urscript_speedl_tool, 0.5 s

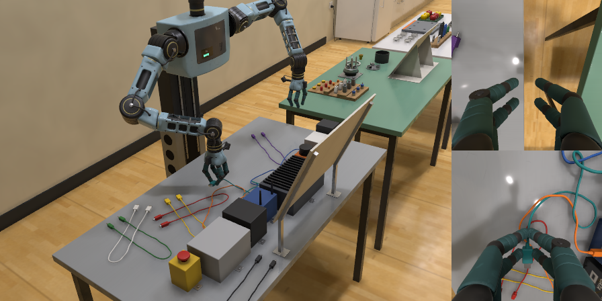R -89 974 1502, -1 100 0, 81 0 -59, 0, tips 19 -3 131, 19 6 132, -19 15 130, -19 -12 130. L 307 930 2096, 0 100 0, 60 0 80, 24, tips 19 20 131, 19 -20 131, -19 -21 131, -19 21 131. Base. Camera 1051, -3 49 87, 100 6 0

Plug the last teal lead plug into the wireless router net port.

speedl(in_tool([-0.021, 0.081, 0.004, -0.01, -0.02, -1.86]), a=5) # right
rq_move(255) # right
set_thumb([0.000, 0.000, 0.000]) # right
set_index([0.000, 0.000, 0.000]) # right
set_middle([0.000, 0.000, 0.000]) # right
set_ring([0.000, 0.000, 0.000]) # right
speedl(in_tool([0.000, 0.000, 0.000, 0.00, 0.00, 0.00]), a=5) # left
rq_move(199) # left
set_thumb([0.000, 0.000, 0.000]) # left
set_index([0.000, 0.000, 0.000]) # left
set_middle([0.000, 0.000, 0.000]) # left
set_ring([0.000, 0.000, 0.000]) # left
set_base([0.000, 0.000, 0.000])
